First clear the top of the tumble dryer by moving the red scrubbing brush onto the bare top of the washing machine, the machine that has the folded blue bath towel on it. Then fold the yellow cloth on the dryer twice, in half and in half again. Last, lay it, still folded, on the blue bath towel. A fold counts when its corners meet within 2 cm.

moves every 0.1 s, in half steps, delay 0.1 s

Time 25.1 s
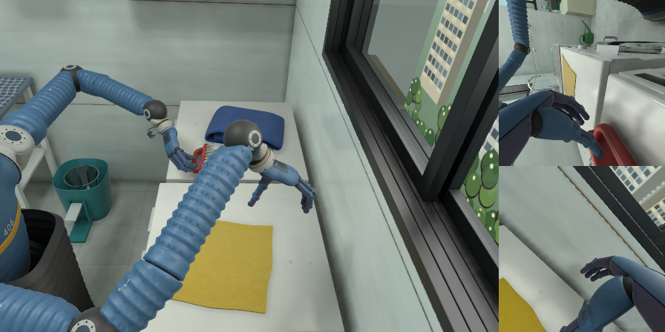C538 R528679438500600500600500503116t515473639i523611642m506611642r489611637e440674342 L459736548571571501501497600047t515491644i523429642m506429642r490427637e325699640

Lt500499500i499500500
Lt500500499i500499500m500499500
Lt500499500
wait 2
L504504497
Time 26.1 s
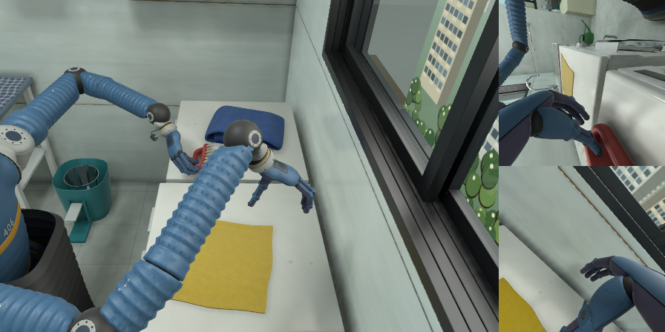C538 R528679438500600500600500503116t515473639i523611642m506611642r489611637e440674342 L462740547570572501501498600046t515489644i523429642m506428642r490427637e329702640

L514514498
L508508499
hold
hold
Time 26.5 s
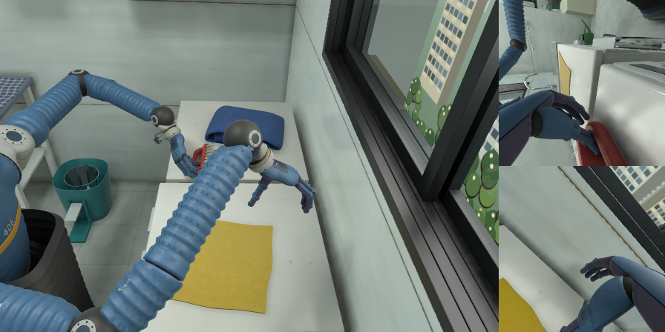C538 R528679438500600500600500503116t515473639i523611642m506611642r489611637e440674342 L465742547569572501502498600046t515489644i523429642m506428642r490427637e331703640

hold
Lt500496500i500503500m500503500r500503500
Lt500493500i500507500m500507500r500507500
Lt500490500i500510500m500509500r500509500
Lt500490500i500510500m500510500r500510500
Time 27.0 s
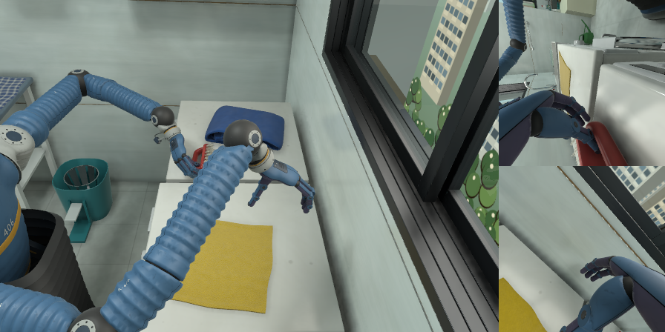C538 R528679438500600500600500503116t515473639i523611642m506611642r489611637e440674342 L465742547569572501502498600028t515480644i523438642m506436642r490435637e331703640

Lt500499500i500505500m500505500r500505500
Lt500499500i500500499m500501500r499500500
Lt500485500i499507497m500503498r500502499
Lt501472498i498513495m500506497r500503499
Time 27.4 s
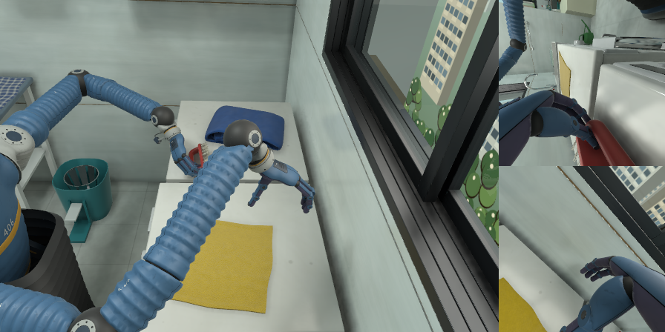C538 R528679438500600500600500503116t515473639i523611642m506611642r489611637e440674342 L465742547569572501502498600020t515476645i523441641m506439642r489438637e331703640

Lt502471497i498515495m500507497
Lt502475498m500505499r500504499
Lt502480499i498513496m500503500
Lt501484499i498511497m500502500
Lt501487499i499510497m500501500r500504499
Lt501489500i499509498m500499500r500503499
Lt501491500i499507498
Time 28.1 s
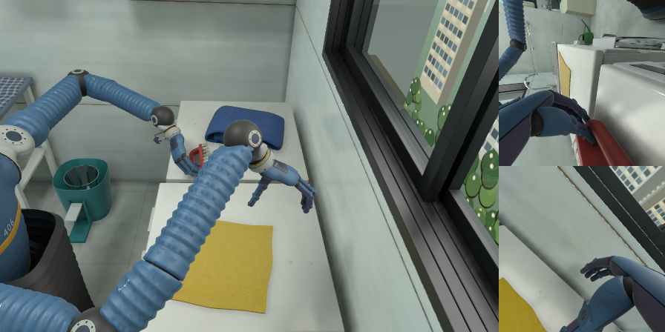C538 R528679438500600500600500503116t515473639i523611642m506611642r489611637e440674342 L465742547570572501502498600016t515473644i523441642m506444641r489438637e331703640

Lt501492500
Lt501493500r500502500
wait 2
L498486498500500502500t501486500i499510497m500501500r501503499
L500478500499500508500t502476499i498514495m500504499r501504499
L504474501497498520500t502474498i498515494
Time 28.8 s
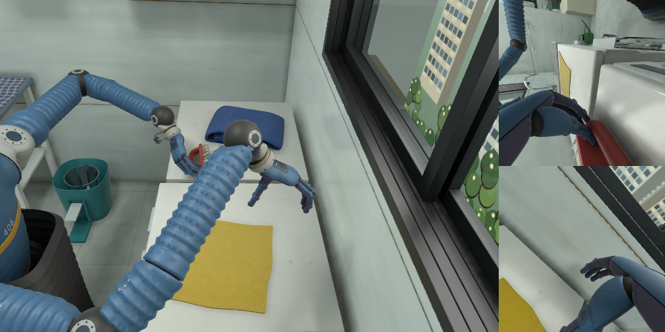C538 R528679438500600500600500503116t515473639i523611642m506611642r489611637e440674342 L465741548568574500502498600015t515473645i523441642m506444641r490439638e332703640

L506476501494498529500i498516493r500504498
L506476503494496533500t501476497r500505498e550514490
L506478503493496535500m500503499e556512487
L506478503493496537500t501477498r500503499
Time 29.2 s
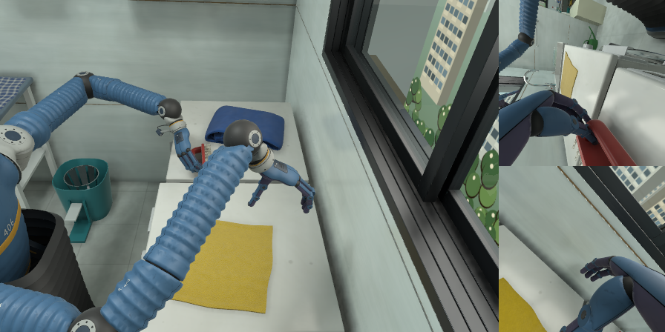C538 R528679438500600500600500503116t515473639i523611642m506611642r489611637e440674342 L465738548552585498500503600013t515472645i524442642m506445641r490439637e340705638

L506480503493496537500t501479498i497514494m500502499
L506480503493496537500t501481498i497513495
L504480502493496537500i498514494
L504482501493496537500t501481499i498514495
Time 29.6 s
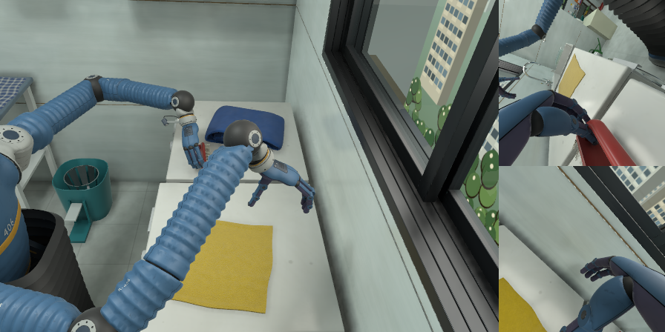C538 R528679438500600500600500503116t515473639i523611642m506611642r489611637e440674342 L465735549527596493496508600014t515472644i523442642m506445641r489439637e351708635

L504482502493496537500t501482499m500501500
L502486502493498537500t500483499i498512496
L502486502493498537500i498513495
L502488502493496537500t501484499r500503499e542506483
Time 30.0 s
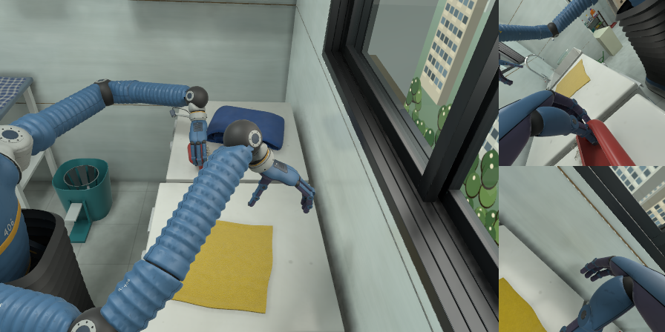C538 R528679438500600500600500503116t515473639i523611642m506611642r489611637e440674342 L465733549501599487491513599014t515472645i523442642m506445641r489439637e361711632

L502490502491496537500t501485499
L502490502491496537500
L500492502491496537500i499512495
L500494502491496535500m500501499
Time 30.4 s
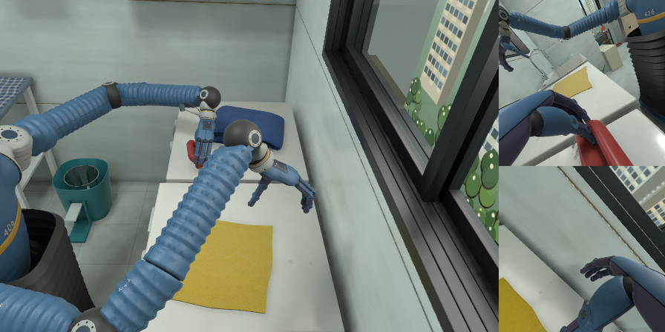C538 R528679438500600500600500503116t515473639i523611642m506611642r489611637e440674342 L464731550475595480484516597014t515473644i523442642m506445641r489439637e368712629

L498498502492498533500
L498498502492498533500
L498500502491496535500
L498502502491496537500e526512485
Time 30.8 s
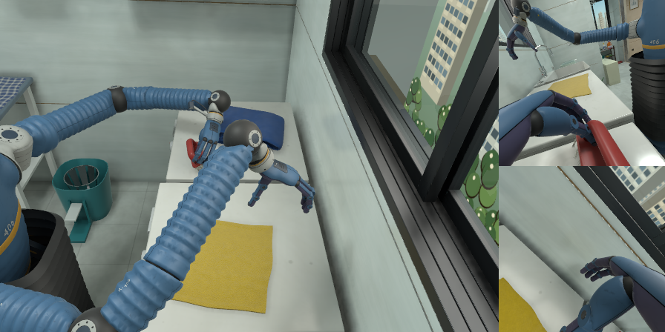C538 R528679438500600500600500503116t515473639i523611642m506611642r489611637e440674342 L463731550453584473478518596014t514473644i523443642m506444641r489438638e373715626

L498506500491498537500
L496506499489498535500
L496506501489496535500
L494506501492496529500t503484500i498511496
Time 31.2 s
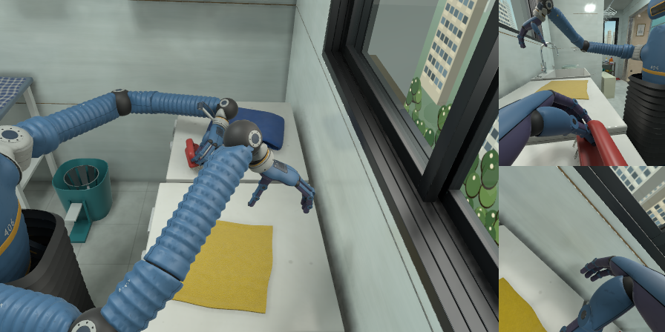C538 R528679438500600500600500503116t515473639i523611642m506611642r489611637e440674342 L461732551434567466471519594014t514473644i523442642m506444641r489439637e376718624

L494504499493498523500
L496500498
L498498498t502481498i498514494m500502499
Lt502477498i497516494m500503499
